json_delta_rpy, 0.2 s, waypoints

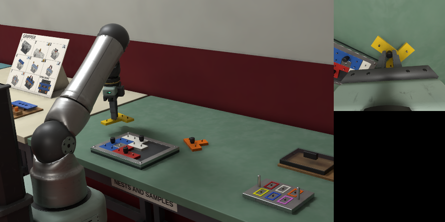R 547 356 70, 0 0 -100, 80 61 0, 17. Camera -665 -1121 695, 68 67 -31, 69 -72 -6

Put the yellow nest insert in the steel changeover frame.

{"arm": {"position": {"x": -6.5, "y": -15.3, "z": 7.0}, "rotation": {"roll": 0.0, "pitch": 0.0, "yaw": -4.5}, "grip": 0.00}}
